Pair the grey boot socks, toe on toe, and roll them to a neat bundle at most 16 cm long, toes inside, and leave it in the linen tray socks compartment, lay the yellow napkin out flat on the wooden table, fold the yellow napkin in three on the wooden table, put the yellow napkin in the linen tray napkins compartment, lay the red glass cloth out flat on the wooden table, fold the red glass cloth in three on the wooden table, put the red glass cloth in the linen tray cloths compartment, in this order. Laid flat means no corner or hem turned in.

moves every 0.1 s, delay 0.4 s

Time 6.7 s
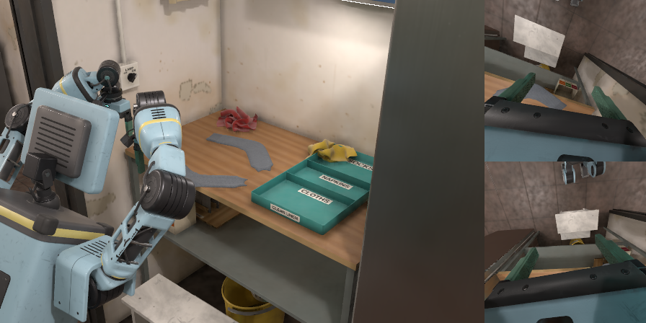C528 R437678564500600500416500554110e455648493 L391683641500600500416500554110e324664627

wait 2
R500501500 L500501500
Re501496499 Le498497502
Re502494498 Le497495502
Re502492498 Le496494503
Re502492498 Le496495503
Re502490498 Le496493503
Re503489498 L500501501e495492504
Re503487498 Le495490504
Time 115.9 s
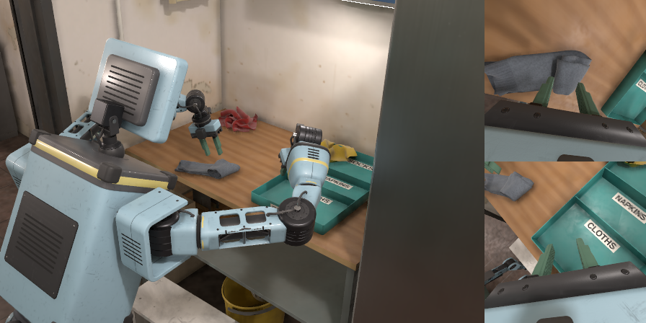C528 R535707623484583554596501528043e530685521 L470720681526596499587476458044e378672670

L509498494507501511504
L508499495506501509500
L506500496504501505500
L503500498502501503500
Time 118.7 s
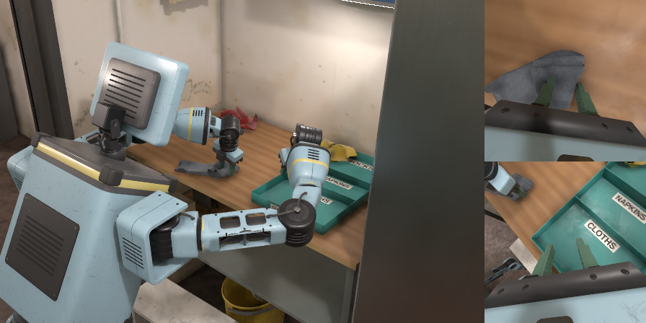C528 R535706623484583554596501528043e530686521 L480736677492595530572527436034e409677651

L498504503
L498505502500500500493
L497505502
L497506502499500500492
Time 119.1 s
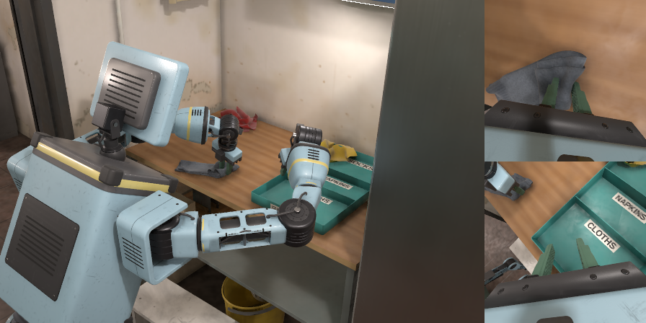C528 R535706623484583554596501528043e530686521 L479736678492595530572527436021e408677652

L498506502499500500492
L499506501499500500495
L499506501499500500495
L499506501499500500495
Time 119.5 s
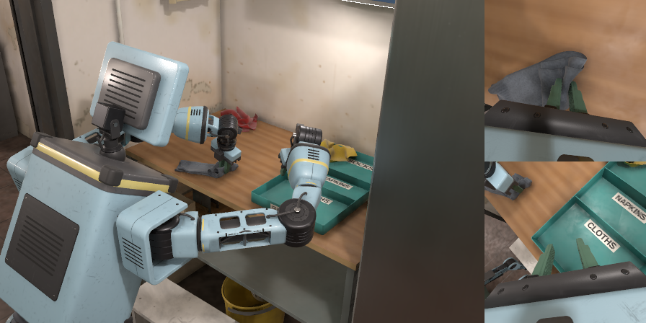C528 R535706623484582554596501528043e530686521 L478736679492595531572527436011e407677653

hold
hold
hold
L502505500500500499500
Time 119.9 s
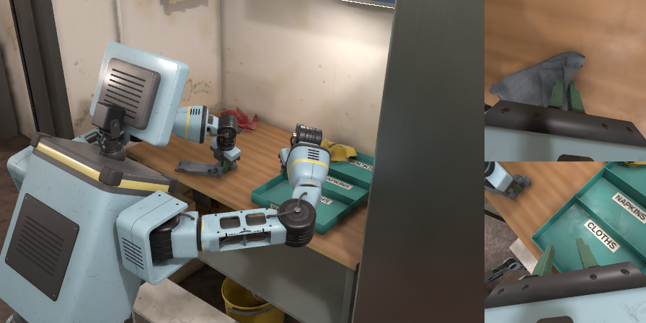C528 R535706623484582554596501528043e530686521 L478736679492595530572527436010e406677653

L505503498
L509501495499501498500
L513499492499501497500
L516498490499501497500
L517497489499500497500
L517497488499500496500
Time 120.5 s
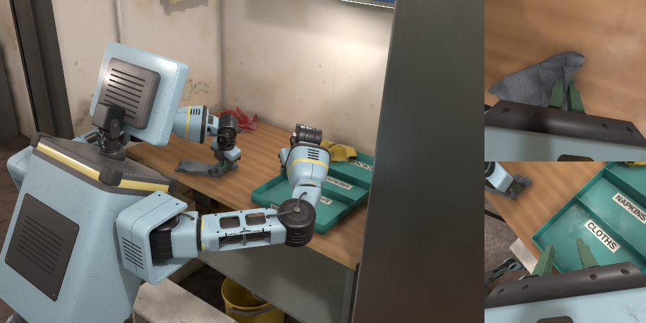C528 R535706623484583554596501528043e530686522 L479735678493595531572526436009e407677653

L516496490499500496500
L509493495496499494500
L502490499492497491500
L497487503489496489500
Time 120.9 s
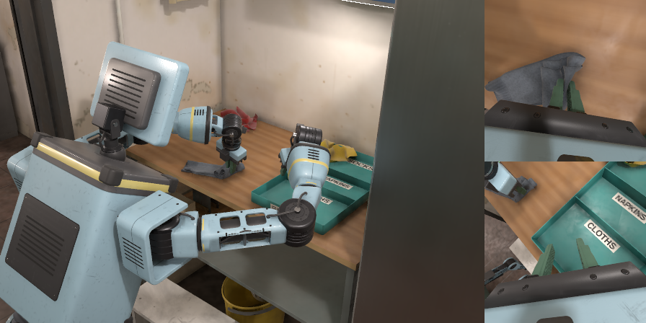C528 R535707623484583554596501528043e530686521 L485734675496595530572523435009e410677649

L495486504488496489500
L494488504489495489500
L493490504490495489500
L492492504489495490500
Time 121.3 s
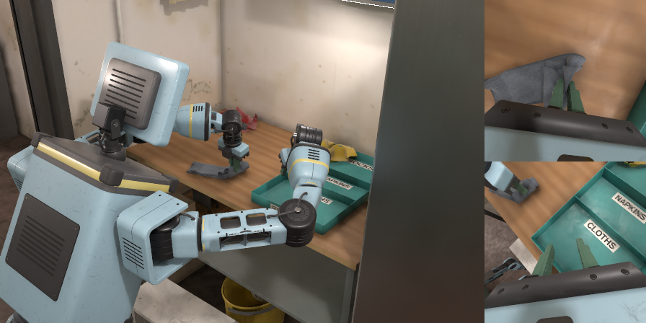C528 R535706623484583554596501528043e530686521 L489731672507597522576509436009e410676650

L490493504489495490500
L490496504489495489500e471503519
L489497504489495489500
L489499504490495489500
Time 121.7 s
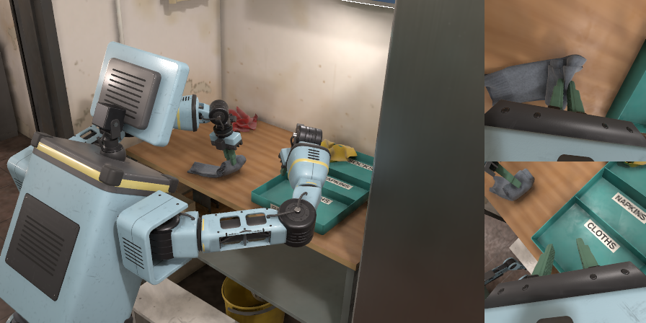C528 R535707623484582554596501528043e530686521 L486726674522597507580486442009e399675659

L488502505490495489500
L487502505490495489500
L487502505490495489500
L487504505490495489500
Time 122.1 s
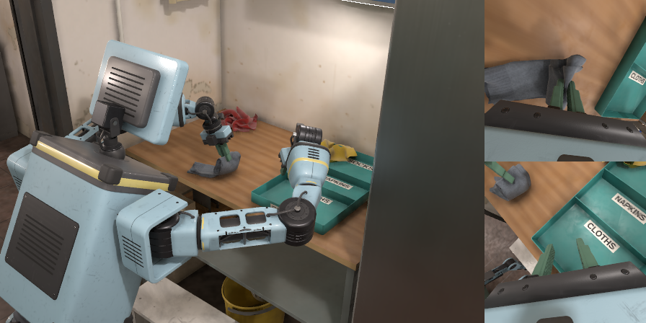C528 R535706623484582554596501528043e530685521 L482723676535593496580467450009e386676667

L487505505490495489500
L487506504491496490500
L487508504492497491500
L488509503493497491500
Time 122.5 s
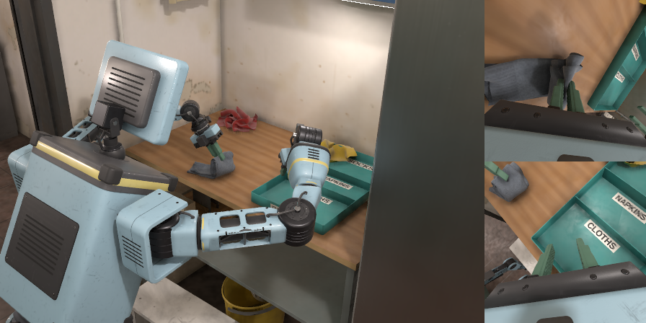C528 R535707623484583554596501528043e530685521 L476724678553584485576446464009e372683673

L490509502494497493500
L493507502495498495500
L496506501497499496500
L498503500
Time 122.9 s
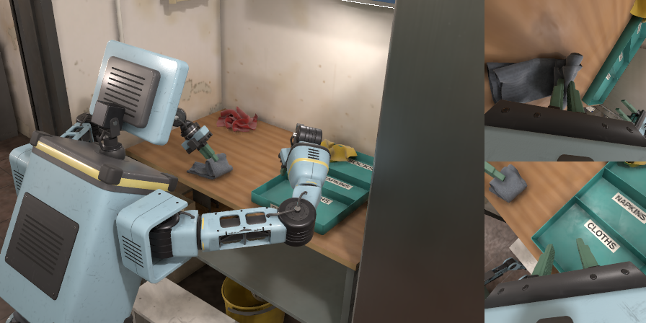C528 R535707623484583554596501528043e530685521 L471727680564574479570433475008e360690676

L499501500499500499500
hold
hold
hold
